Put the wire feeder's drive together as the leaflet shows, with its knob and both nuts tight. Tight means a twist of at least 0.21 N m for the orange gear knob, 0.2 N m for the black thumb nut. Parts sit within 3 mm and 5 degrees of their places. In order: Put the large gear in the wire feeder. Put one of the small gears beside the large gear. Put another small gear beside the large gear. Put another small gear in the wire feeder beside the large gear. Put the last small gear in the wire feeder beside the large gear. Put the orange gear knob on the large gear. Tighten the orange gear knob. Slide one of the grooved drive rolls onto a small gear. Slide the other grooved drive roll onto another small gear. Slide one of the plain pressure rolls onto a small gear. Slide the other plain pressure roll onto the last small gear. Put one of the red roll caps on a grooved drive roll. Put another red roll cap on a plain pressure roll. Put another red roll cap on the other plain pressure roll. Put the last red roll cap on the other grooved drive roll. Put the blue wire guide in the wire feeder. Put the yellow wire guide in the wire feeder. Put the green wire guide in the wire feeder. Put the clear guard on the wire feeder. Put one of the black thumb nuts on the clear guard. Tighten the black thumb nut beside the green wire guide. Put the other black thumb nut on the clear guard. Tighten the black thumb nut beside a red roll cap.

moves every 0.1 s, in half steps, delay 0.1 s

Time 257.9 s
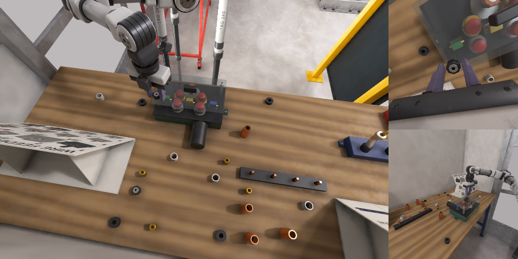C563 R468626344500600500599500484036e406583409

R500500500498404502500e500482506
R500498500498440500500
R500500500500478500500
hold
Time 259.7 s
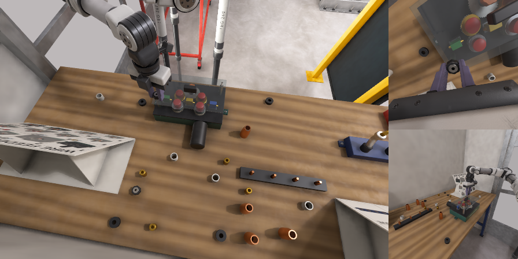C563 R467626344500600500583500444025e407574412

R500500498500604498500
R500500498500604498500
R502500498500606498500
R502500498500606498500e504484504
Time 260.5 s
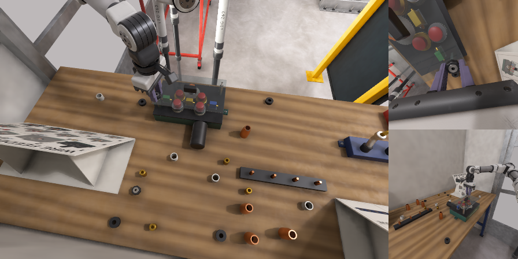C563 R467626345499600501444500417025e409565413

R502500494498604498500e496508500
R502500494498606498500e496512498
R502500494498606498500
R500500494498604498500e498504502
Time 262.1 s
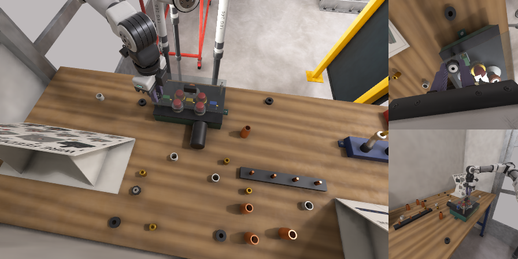C563 R468627344500600500544500590025e410563414

hold
hold
hold
R500500500500500500500
hold
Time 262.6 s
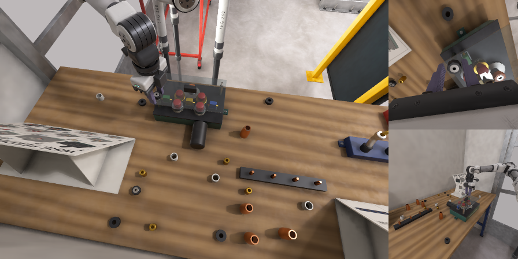C563 R467627344500600500546500589036e410563414

hold
R500500500500456500500
R500500502500412500500
R500500500500396500500
R500500500498396502500
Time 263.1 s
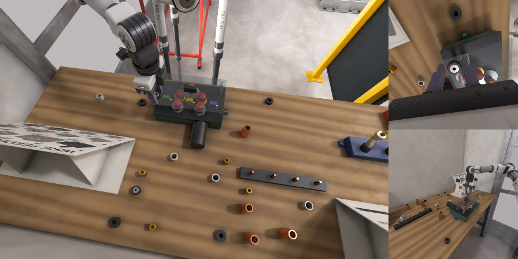C563 R467627344500600500516500599036e409566413

R500500500498396502500
R500500500500396500500
R500500500500396500500e494540490
R498502500500396502500
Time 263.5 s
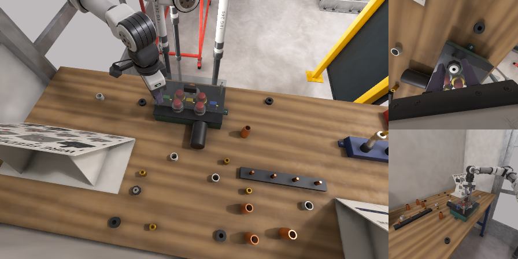C563 R468627344500600500441500581036e407573412

R500500500500396502500
R500500500500396500500
R500500500500394500500
R500500500498394500500
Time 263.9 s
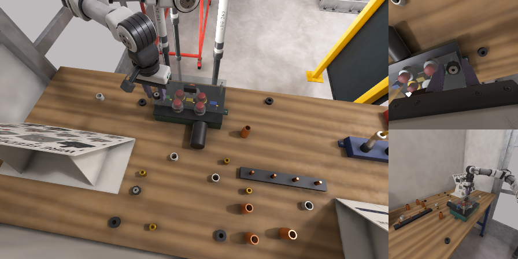C563 R467627344500600500400500506036e406581410

R500500500498396502500e500490504
R500502500500396502500
R500500500500396500500
R500500500500396500500e500494502
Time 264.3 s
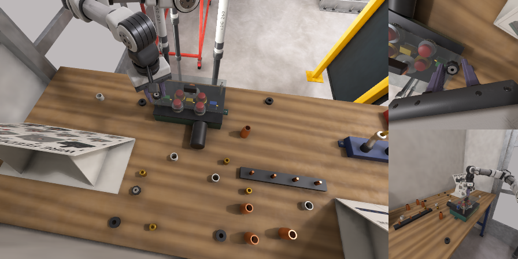C563 R467627344499600500419499441036e406581410

R500500500500396500500e500486504
R500500502500396500500
R500500500500396500500e500514496
R500500498498396502500e502488502
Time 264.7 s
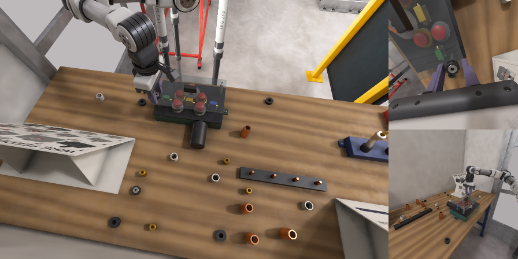C563 R467627344500600500494500400036e406582410

R500500500498394502500
R500500502500394500500
R500500500500396500500e500500500
R500500498500396502500e502482502
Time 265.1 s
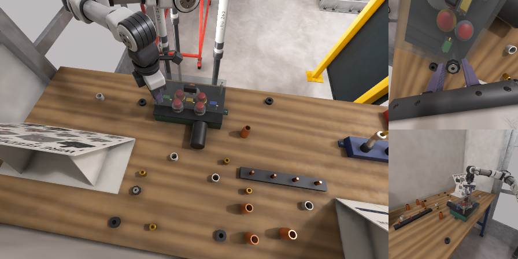C563 R468627344500600500566500425036e406582410

R500500500500396502500
R500500500500396500500e500508498
R500500500500396500500e500490504
R500500500500402502500
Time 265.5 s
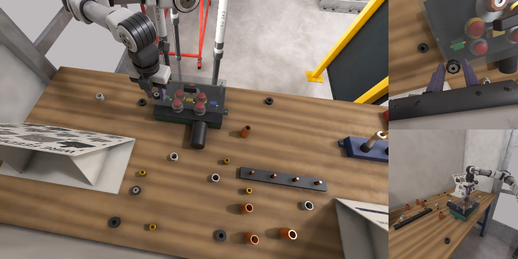C563 R467627344500600500600500494036e406581410

R500500500500438502500
R500500500500478500500
hold
R500500500500500500479
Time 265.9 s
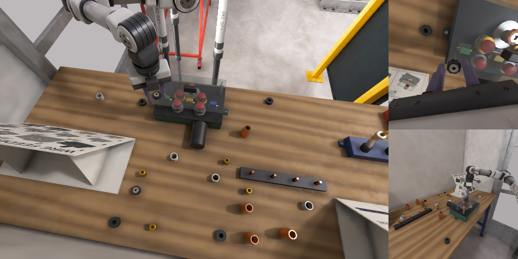C563 R467627344500600500595500531036e406582409

hold
hold
hold
hold
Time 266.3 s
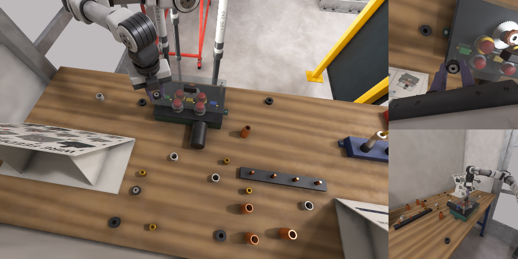C563 R468627344500600500595500531025e406582409

hold
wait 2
R498500500500546500500
R498500500500588500500
R498500500500604500500e500468512
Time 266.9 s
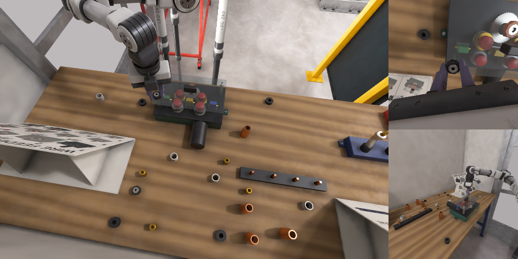C563 R468627344500600500600500509025e406581410

R498500500500606498500
R498500500500606498500
R500500500500606498500
R500500498500606498500
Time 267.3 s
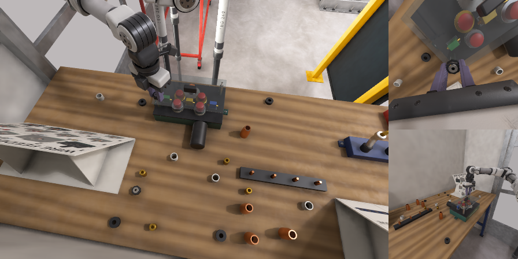C563 R467627344499600500570500429025e407573412

R500500498500604498500
R502500498500604498500
R502500498500604498500
R502500498498604498500e502494502
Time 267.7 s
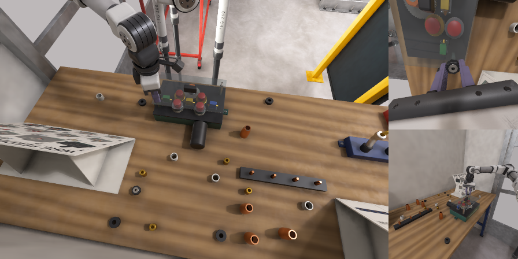C563 R467627344499600500509501400025e408567413

R502500496498606498500
R502500496498606498500e496512498
R502500496498604498500
R502500494498604498500e500498502
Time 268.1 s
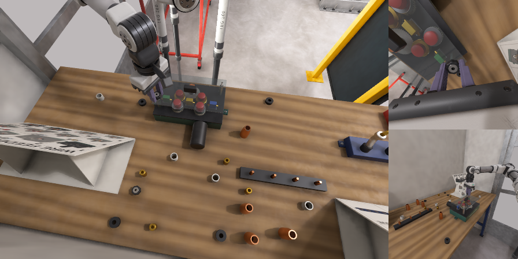C563 R467627345499600501436500423025e409566413

R502500494498604498500e498510498
R502500494498604498500
R500500494498606498500e498502502
R500500494498606498500e496510500
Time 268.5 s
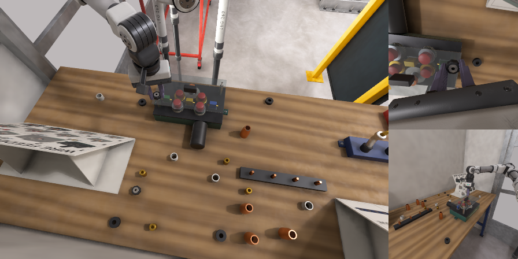C563 R467627345499600501400500491025e409565414

R500500494498604498500e500502500
R500500494498604500500e498508498
R498500494498604500500
R498500494498606500500e500500500
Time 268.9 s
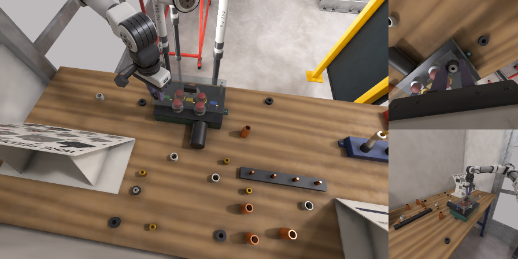C563 R468627345500600501429499571025e409565413

R498500494498606500500e498504500
R498500494498604500500
R496500494498604500500e498504500
R496500496498606500500e496508502
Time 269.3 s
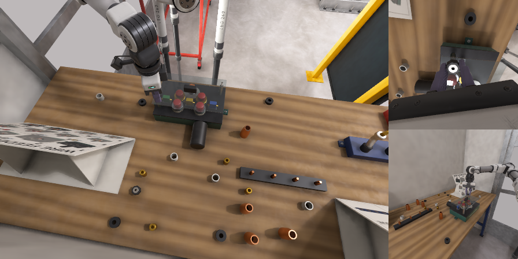C563 R468627344500600501500499600025e409565413

R496500496498598500511
R496500496498562500500
hold
hold
